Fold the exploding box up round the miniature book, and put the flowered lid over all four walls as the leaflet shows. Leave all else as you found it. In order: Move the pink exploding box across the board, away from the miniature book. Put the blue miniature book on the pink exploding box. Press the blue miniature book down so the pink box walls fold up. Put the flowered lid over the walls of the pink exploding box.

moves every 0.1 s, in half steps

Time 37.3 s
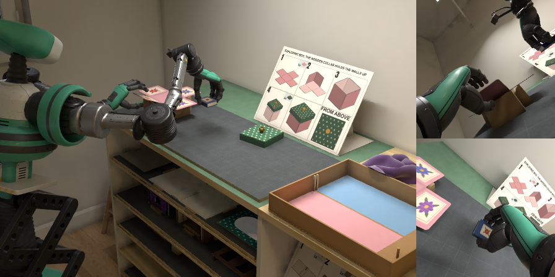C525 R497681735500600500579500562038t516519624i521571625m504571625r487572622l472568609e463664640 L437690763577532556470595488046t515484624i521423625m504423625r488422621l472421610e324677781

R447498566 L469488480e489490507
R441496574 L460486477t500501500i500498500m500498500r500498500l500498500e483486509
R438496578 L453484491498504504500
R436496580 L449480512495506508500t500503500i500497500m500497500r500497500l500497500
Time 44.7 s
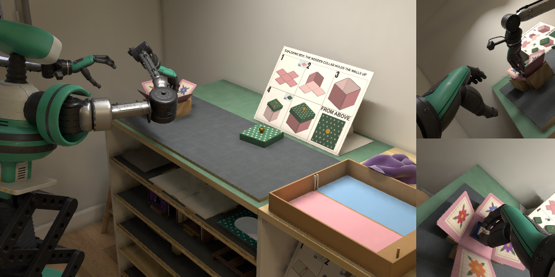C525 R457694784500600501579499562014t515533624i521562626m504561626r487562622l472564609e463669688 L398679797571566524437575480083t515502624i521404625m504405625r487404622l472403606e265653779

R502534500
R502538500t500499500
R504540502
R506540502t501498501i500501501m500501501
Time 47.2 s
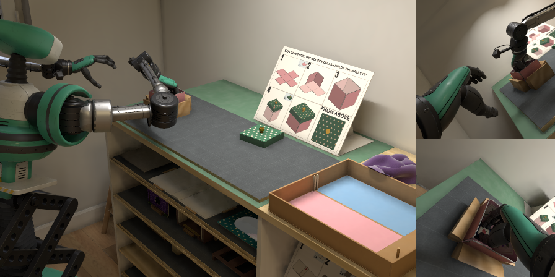C525 R457702783500600500579500562015t515532624i521561625m504564627r487562622l472564609e463672687 L398679797571566524437575480083t515502624i521404625m504405625r487404622l472403606e265653779

R502430502m500499500
R504420500m500498499e497464514
R502422498
R504428496t500499500i500502500m500500499r500501500l500501500
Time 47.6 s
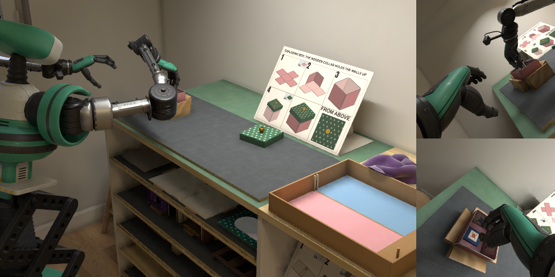C525 R458685783500600501579499562014t515532624i521561625m504562626r487562622l472564609e463666690 L398679797571566524437575480083t515502624i521404625m504405625r487404622l472403606e265653779

R521442483t500496500i500504501m500503500r500504500l500504500
R545464463500498500500t500499500i500501501m500501500r500501500l500501500
R566484445500496500500t500494500i500506500m500505500r500506500l500506500
R577498433500494500500t500499500i500501500m499500500r500501500l500501500
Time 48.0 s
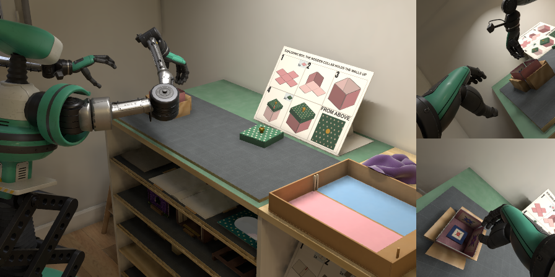C525 R469679775500600500577500563023t515528625i521566626m504566625r487567622l472568609e465664683 L398679797571566524437575480083t515502624i521404625m504405625r487404622l472403606e265653779

R581502432500494498500t500495500i500505500m500505500r500505500l500505500e516502417
R581502436502496498500t500499500i500502500m500502500r500502500l501500500e510498420
R581502436502496500500t500494500i500505500m500506500r500505500l500505500
R583502434500496500500t500498500i500502500m500502500r500502500l500501500
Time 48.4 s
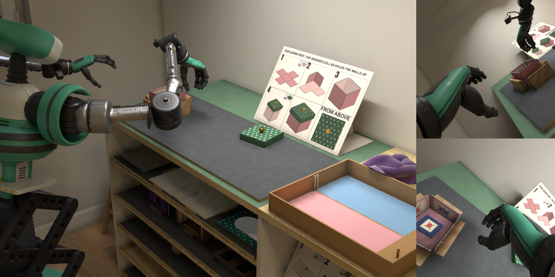C525 R487679761501600501575498566031t515524624i521570626m504570626r487571622l472572609e467665666 L398679797571566524437575480083t515502624i521404625m504404625r487404622l472403606e265653779

R583504432500496498500t500495500i500504500m500505500r500504500l500505500
R583502434500494498500t501500500i500501500m500501500r500501500l500501500
R581502432t500495500i500505500m500505500r500505500l500506500
R581502430502496500500t500499500i500501500m500501500r500501500l500501500
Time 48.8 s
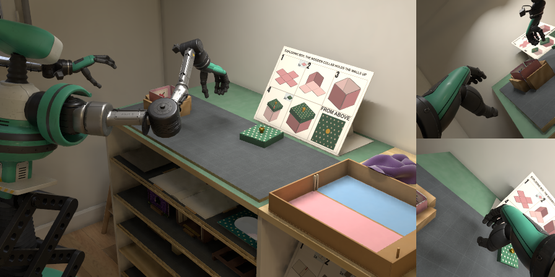C525 R505680746501600501572498569038t515521624i521574626m504574626r487575622l472576610e467665654 L398679797571566524437575480083t515502624i521404625m504404625r487404622l472403606e265653779

R581502430502496498500t500494500i500505500m500505500r500505500l500505500
R581502430500496498500t500499500i500501500m500501500r500501500l500501500
R581502434500494498500t500494500i500505500m500505500r500505500l500505500
R581502438t500499500i500500499m500501500r500500499l500501500
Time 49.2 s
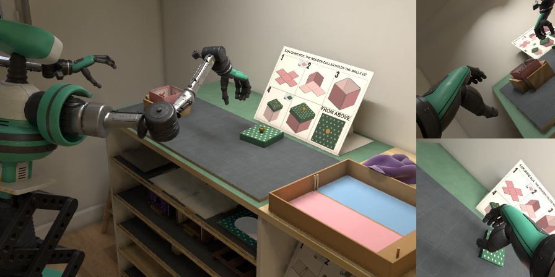C525 R524681731502600502569497572046t515516625i521578626m504578626r487578622l472580610e465665646 L398679797571566524437575480083t515502624i521404625m504404625r487404622l472403606e265653779

R574512441500496500500t500495500i500505500m500505500r500505500l500505500
R564524446t500499500i500501500m500501500r500501500l500505500
R556532452500498498500t500494500i500506500m500505500r500506500l500505499
R549538457t500499500i500501500m500501500r500501500l500504500
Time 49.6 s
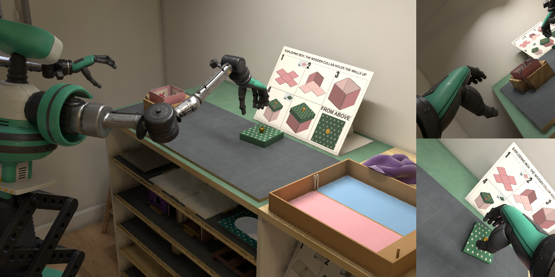C525 R538686720502600503568497573054t515512625i521582625m504582626r487582622l472585609e465665644 L398679797571566524437575480083t515502624i521404625m504404625r487404622l472403606e265653779

R545546461t500495500i500505500m500505500r500505500
R540552467t500490500i500509500m500509500r500509500l501504499
R528538480t500485500i500514500m500514500r500514500l500510496
R511516493t500483500i500516500m500516500r500514500l500512495
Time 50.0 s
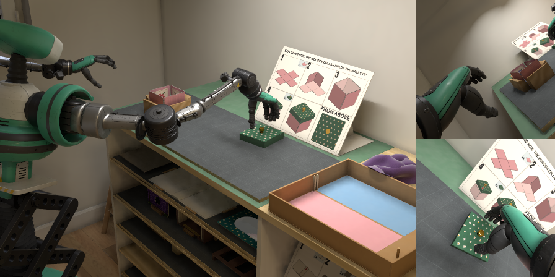C525 R545695714502600503568497573079t515500625i521594626m504594626r487594622l472595607e465666644 L399679797571566524437575480083t515502624i521404625m504404625r487404622l472403606e265653779

Rt500487499i500510500m500513500r500513500l500511495
Ri500507499l500506497
Rm500503499
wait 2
Rt501495498i500507497m500503499r500501499
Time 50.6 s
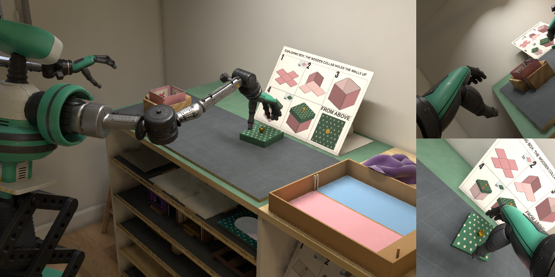C525 R545695714503600502568496573096t515490624i521604625m504604625r487604622l472603603e465666643 L398679797571566524437575480083t515502624i521404625m504404625r487404622l472403606e265653779

Rt498486494i500517492m500511495r500507496l500503498
Rt500480488i500519488m500515491r501512493l500507495
Rt500480486i500519487m500521486r500520487l498516488
Rt499488489i500512489r500515490l498517485
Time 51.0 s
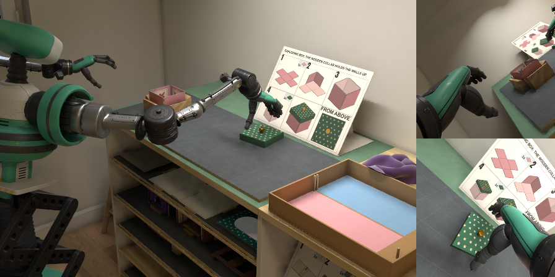C525 R545695715503600502568496573096t515469613i521622614m504621616r488618614l471612597e465666643 L398679797571566524437575480083t515502624i521404625m504404625r487404622l472403606e265653779

Rt498494494i500507493m500510493r500510493
Rr500507495
Rt501499499r500505496l499504495
R500506500t502503503i500495504m500495504r500496504l501496505
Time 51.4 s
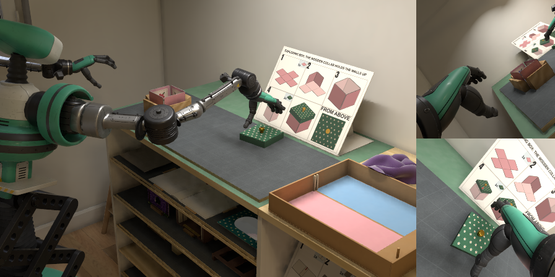C525 R545695715503600502568496573096t513464607i521629608m504630609r487630605l470623585e465666643 L398679797571566524437575480083t515502624i521404625m504404625r487404622l472403606e265653779

R502524500t502509508i500489509m500489509r500488510l502495505
R502540500t501512509i500488509m500488509l502492509
R502544500t501506505i500499500m500499500r500495503l501496504
R502540500t500497498i500501500m501500500r500498501l500499501
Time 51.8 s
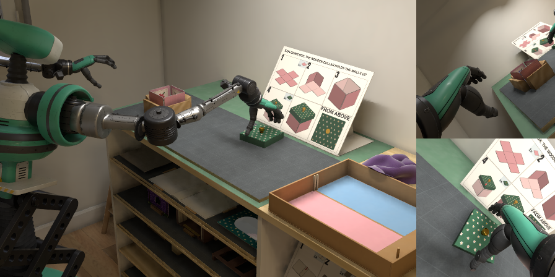C525 R545703715503600502568496573096t515474616i521619616m504620617r487619615l472616593e464667643 L398679797571566524437575480083t515502624i521404625m504404625r487404622l472403606e265653779

R500534498t500499499i500497503m500495504r500497502l500498502
R498526498t500505502i500496503m500495503l500497503
R498512498502500500500t500503502i500494503m500495503
Rt500503502
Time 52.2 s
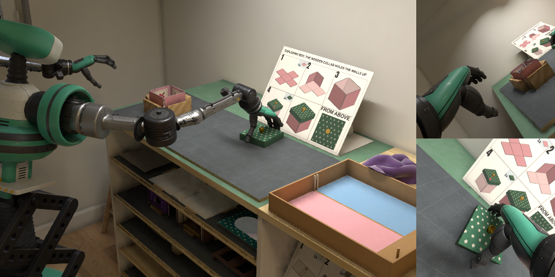C525 R545708715503600503568496573096t515476616i521616618m504616619r487616616l472613596e464668641 L398679797571566524437575480083t515502624i521404625m504404625r487404622l472403606e265653779

R500500500t500503502
Rr500495503l500495503
Rt500499499i500502499r500496502l500497502
Rt500504502i500497502m500495503r500495503l500496503
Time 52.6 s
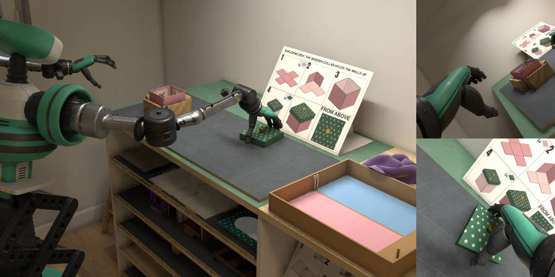C525 R545708715503600503568496573096t515478618i521615618m504615620r488612619l472609599e464668641 L398679797571566524437575480083t515502624i521404625m504404625r487404622l472403606e265653779

Rr500495503l500495504
Ri500496503m500495503
Rt500502501i500496502m500495502r500495501l500495503
Rt500504503i500495503m500495502r500494500l500496502
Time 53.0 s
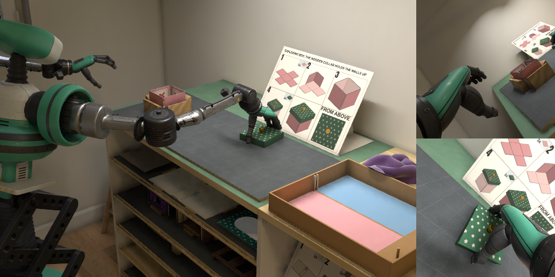C525 R545708715503600503568496573096t515482620i521611621m504609624r488607621l472604603e464668641 L398679797571566524437575480083t515502624i521404625m504404625r487404622l472403606e265653779

Rt500503502i500495503m500495501r500501500
Rt500500499i500501500m500496501r500502500l500501500
Rt500508502i500496501m500501500r500497501l500501500
Rt500511503i500493502m500501500r500499500
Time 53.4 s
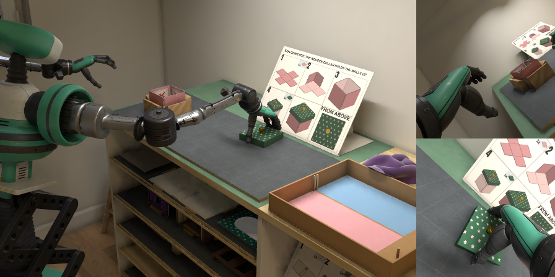C525 R545708715503600504568496573096t515481620i521612622m504606625r487607621l472603603e464668642 L398679797571566524437575480083t515502624i521404625m504404625r487404622l472403606e265653779

Rr500498501
Rm500499500r500498501
Rt499507502m500498500
hold
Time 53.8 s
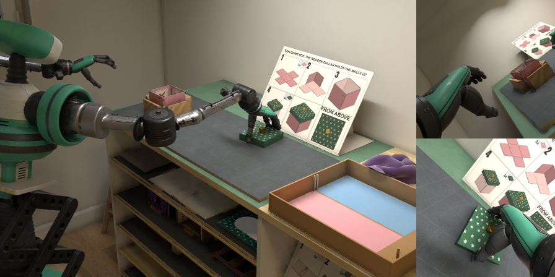C525 R545708715503600504568495573096t516484621i521612622m504607625r487606622l472602604e464667641 L398679797571566524437575480083t515502624i521404625m504404625r487404622l472403606e265653779

hold
R498482502
R492460505
R477444518
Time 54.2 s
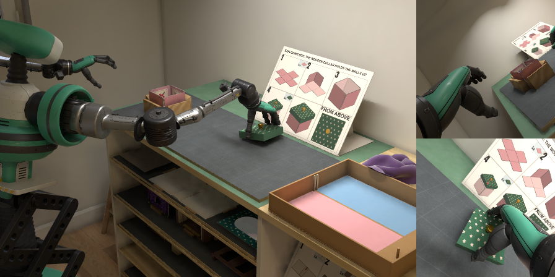C525 R544702716503600503568496573096t516485622i521608623m504608625r487607621l472602604e464667641 L399679797571566524437575480083t515502624i521404625m504404625r487404622l472403606e265653779

R460438531
R447434540
R443436544t498505501i500498500m501497501r501497501
R441440546
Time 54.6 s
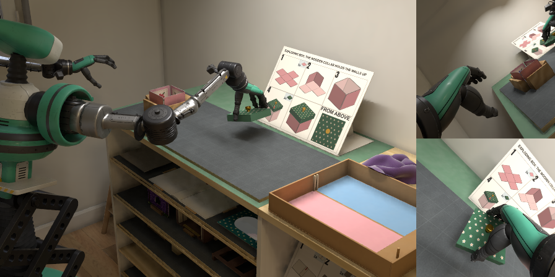C525 R532689724503600503568496573096t516485622i521608623m504608625r487608621l472602604e464666642 L398679797571566524437575480083t515502624i521404625m504404625r487404622l472403606e265653779

R438444548e507494515
R436452550e507492517
R434460551500502500500e507494521
R430474557500504500500
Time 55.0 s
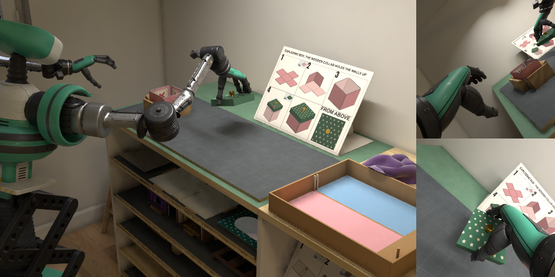C525 R518679735503600503569495572096t516485622i521608623m504608625r488608621l472602604e465665645 L398679797571566524437575480083t515502624i521404625m504404625r487404622l472403606e265653779

R425482561500504502500
R421490564500504502500
R419496566500506500500t497504501m500496500r500495501
R419500566500506500500
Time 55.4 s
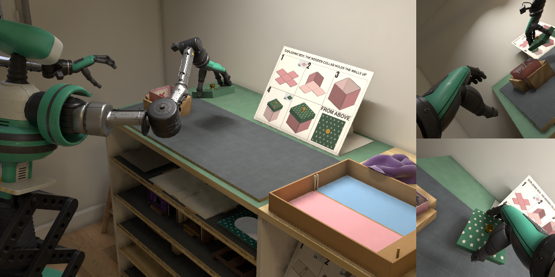C525 R501678749503600503572496569096t515485621i521608623m504607625r488607621l472602604e467665653 L398679797571566524437575480083t515502624i521404625m504404625r487404622l472403606e265653779

R419502566500506500500
R417502566498506500500e504496556
R417502564498504502500
R421500564500504502500
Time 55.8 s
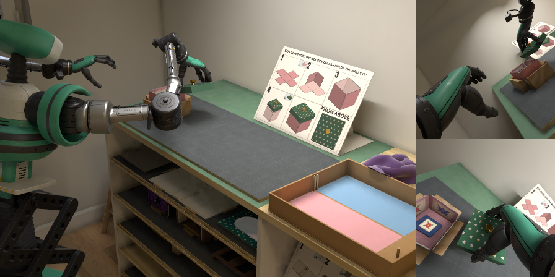C525 R483678763502600502575497566096t514484621i521607623m504607625r487607621l472602604e467665665 L398679797571566524437575480083t515502624i521404625m504404625r487404622l472403606e265653779

R423504563500506500500
R423504561500506500500
R422504558500506500500t500505501r501495501
R434506551e486494561
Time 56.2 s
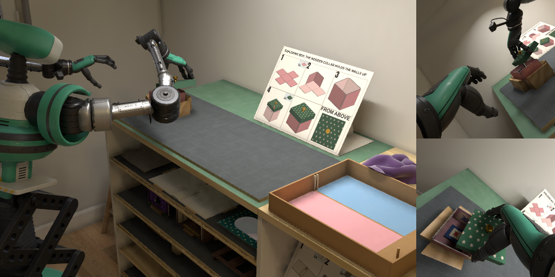C525 R466679777503600502578496563096t515485621i521607623m504607625r488607621l472602604e465665681 L398679797571566524437575480083t515502624i521404625m504404625r487404622l472403606e265653779

R449510542500502500500e487494547
R462512529
R472512520
R487508511t497505501i500500499m501497501
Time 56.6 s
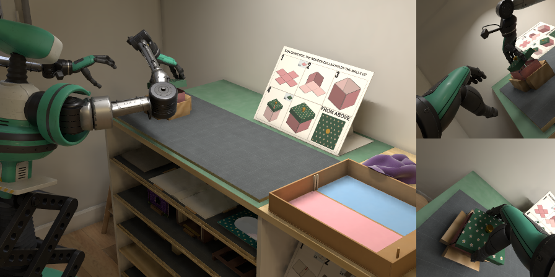C525 R458682783503600502578496562096t516485621i521608623m504607625r488606621l472602604e463665689 L398679797571566524437575480083t515502624i521404625m504404625r487404622l472403606e265653779

hold
hold
R500502498500500500500
hold
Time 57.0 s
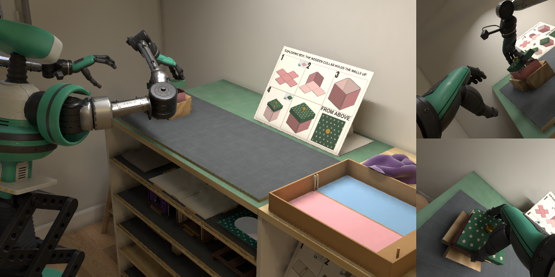C525 R458682783503600503578496562096t516485621i521608623m504607625r488606621l472602604e463665689 L398679797571566524437575480083t515502624i521404625m504404625r487404622l472403606e265653779

hold
R500498500506500502500
R502498498512500505500
R504500498514498505500
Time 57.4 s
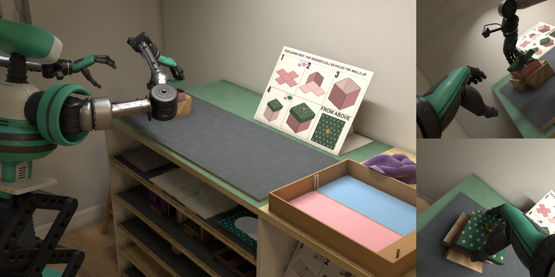C525 R458682783501600508578494562096t516485621i521608623m504607625r488607621l472602604e464666687 L398679797571566524437575480083t515502624i521404625m504404625r487404622l472403606e265653779

R504500498514498505500t497505501
R502498498514500505500r500495502
R502498498514500505500
R502496500516500505500
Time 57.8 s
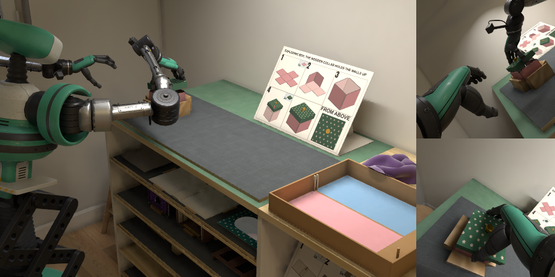C525 R459682783497598519578490562096t515485621i521608623m504607625r488607622l472602604e465668683 L398679797571566524437575480083t515502624i521404625m504404625r487404622l472403606e265653779

R502498498514500505500
R500498498508500503500
hold
hold
hold
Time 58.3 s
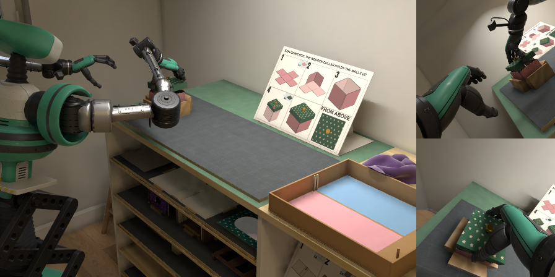C525 R459682783495597524578489561096t515485621i521608623m504607625r488607622l472602604e466669680 L398679797571566524437575480083t515502624i521404625m504404625r487404622l472403606e265653779

R498502494508500499500
R497502490518502499500
R497502486522502502500
R497502486520502501500
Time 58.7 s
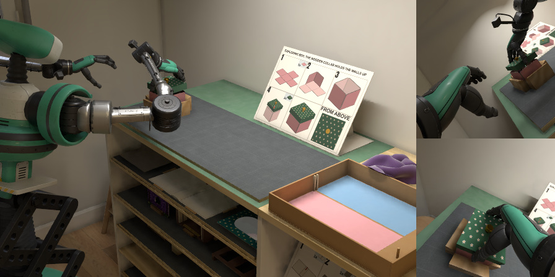C525 R459682782496595532579483559096t515485621i521608623m504607625r488607622l472602604e467670674 L398679797571566524437575480083t515502624i521404625m504404625r487404622l472403606e265653779

R499506492
R500508498504500500500
R500508500t499505501m500496500r501495501
R500506500
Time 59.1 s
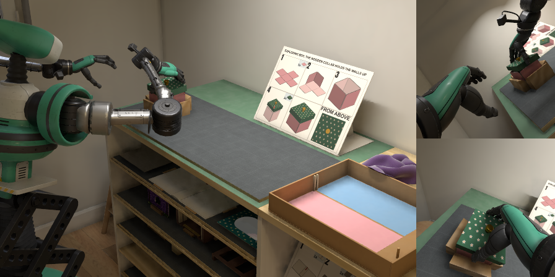C525 R458684781496592539579479557096t515485621i521608623m504607625r488607622l472602604e467671670 L398679797571566524437575480083t515502624i521404625m504404625r487404622l472403606e265653779

R500504504
R501500510
R501500512
R501500512
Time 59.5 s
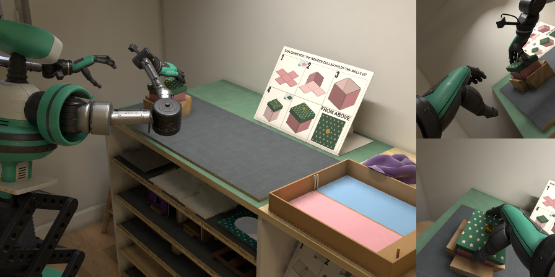C525 R459684783495592539579480557096t516485621i521608623m504607625r488607622l472602604e467672672 L398679797571566524437575480083t515502624i521404625m504404625r487404622l472403606e265653779

R501502510494500500500
R501504508488500501500
R500508506488500501500
R500508504488500501500
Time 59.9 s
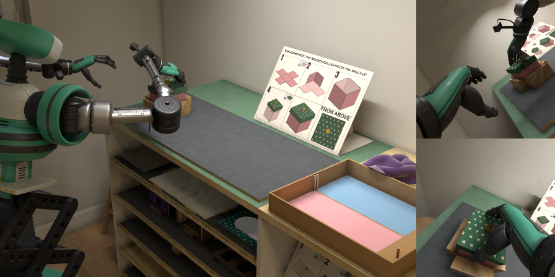C525 R459685784495594534579483559096t515485621i521607623m504607625r488607622l472602604e466672676 L398679797571566524437575480083t515502624i521404625m504404625r487404622l472403606e265653779

R500508500
R500508496
R500508496
R500502498
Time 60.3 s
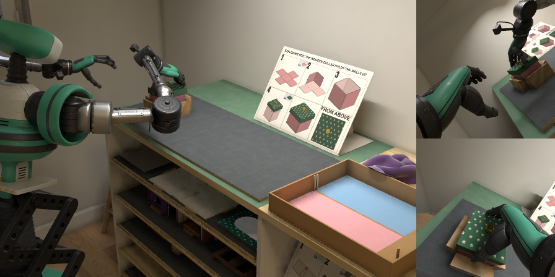C525 R459688784494595529579486559096t515485621i521607623m504607625r488607622l472602604e466672676 L398679797571566524437575480083t515502624i521404625m504404625r487404622l472403606e265653779

hold
hold
R498506500e500494500
R498512500
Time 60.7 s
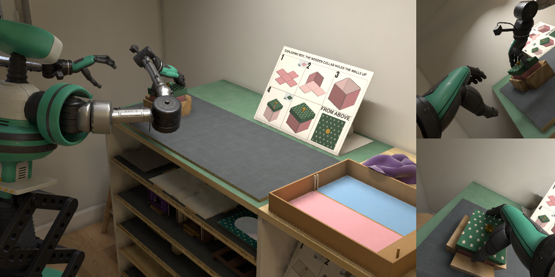C525 R459689784495595529579486559096t515485621i521607623m504607625r488607622l472602604e466672676 L398679797571566524437575480083t515502624i521404625m504404625r487404622l472403606e265653779

R500516500
R500518498
R500510498
hold
hold
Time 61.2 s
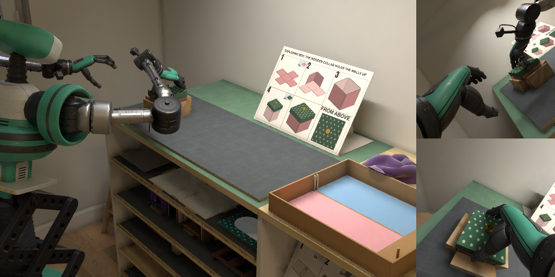C525 R459691784494595530579486559096t516485621i521608623m504607625r488607621l472602604e466672675 L398679797571566524437575480083t515502624i521404625m504404625r487404622l472403606e265653779

Rt499503501i500501500m500497501r500497501
R500502500t500501500m500499500r500499500
R500500500t500499500m500501500r500501500
R498494498t500499499i500501499m500501499r500501499l500501499
R498472500t500499499i500502499m500502499r500502499l500502499
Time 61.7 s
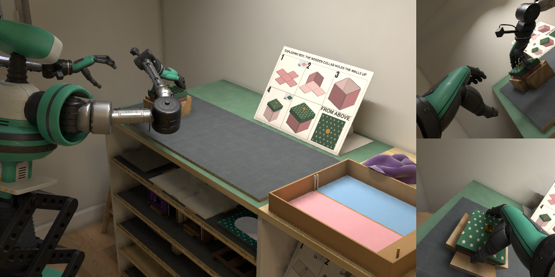C525 R459691784494595529579486559096t516483621i521608623m504608625r488608621l472602604e466672675 L398679797571566524437575480083t515502624i521404625m504404625r487404622l472403606e265653779

R498448498t500498498i500504498m500503498r500503499l500503498
R499436488t500495497i500512494m500507496r500507496l500505497
R504440472t499491495i500515491m500511493r500510493l499514489
R514448449t500489494i500515491m500512492r500513490l499514489
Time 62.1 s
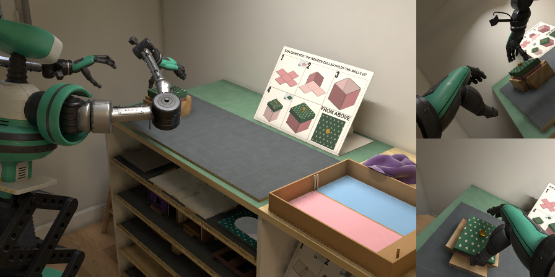C525 R459678781495595530579486559096t516477617i521614621m504615620r488615617l472608600e466669676 L398679797571566524437575480083t515502624i521404625m504404625r487404622l472403606e265653779

R519458427t498493495i500511491m500509493r500510493
R524466412t499496496i500503495
R527468406t500499499i500502496l499504496
R527470402m500501500
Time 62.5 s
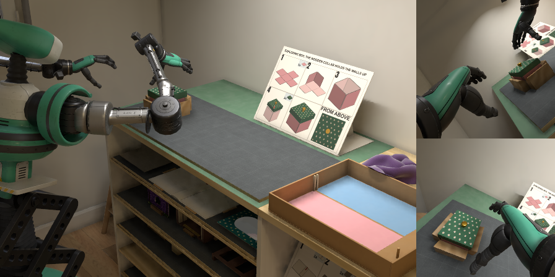C525 R464670763495595530579486559096t515469612i521622613m504624613r488625610l472615594e467666659 L398679797571566524437575480083t515502624i521404625m504404625r487404622l472403606e265653779

R527470402l499504496
R523472401
R519474409l499504496
R512484445l499504496
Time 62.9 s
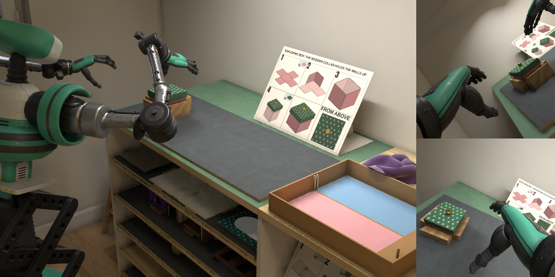C525 R470664742495595530579486559096t515469612i521624612m504625613r488625610l471617592e463663638 L398679797571566524437575480083t515502624i521404625m504404625r487404622l472403606e265653779

R503494482
hold
hold
hold
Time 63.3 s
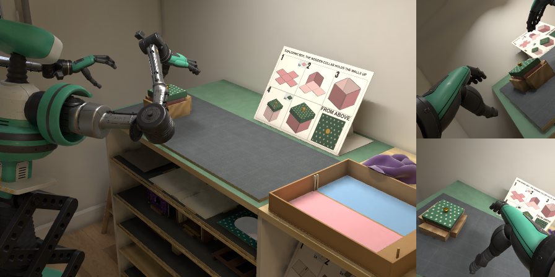C525 R470664740495595530579486559096t515469612i521624612m504625613r488625610l471620589e462662636 L398679797571566524437575480083t515502624i521404625m504404625r487404622l472403606e265653779

R500498498
hold
hold
hold
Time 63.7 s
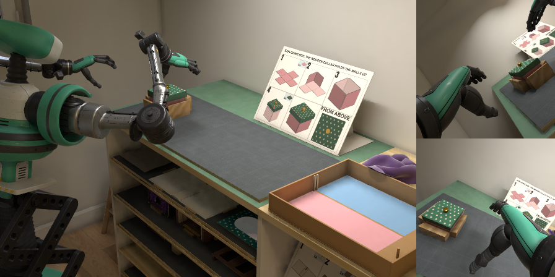C525 R470664740495595530579486559096t515469612i521624612m504625613r488625610l471620589e462662636 L398679797571566524437575480083t515502624i521404625m504404625r487404622l472403606e265653779

hold
hold
hold
hold
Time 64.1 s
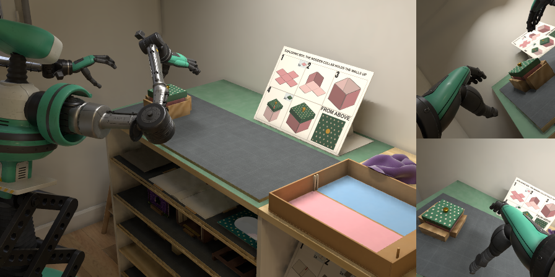C525 R470664740495595530579486559096t515469612i521624612m504625613r488625610l471620589e462662636 L398679797571566524437575480083t515502624i521404625m504404625r487404622l472403606e265653779

done
